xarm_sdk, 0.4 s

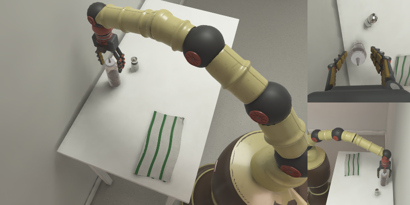R 789 -220 1057, 0 0 -100, -100 0 0, 84. Camera 376 341 1900, 17 -46 -87, -94 -35 0
arm.set_servo_cartesian([788.7, -219.7, 1056.7, -180.0, -0.1, -90.1])
arm.set_gripper_position(538)

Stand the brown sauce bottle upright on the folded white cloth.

arm.set_servo_cartesian([789.6, -220.6, 1014.5, -179.8, -0.1, -90.1])
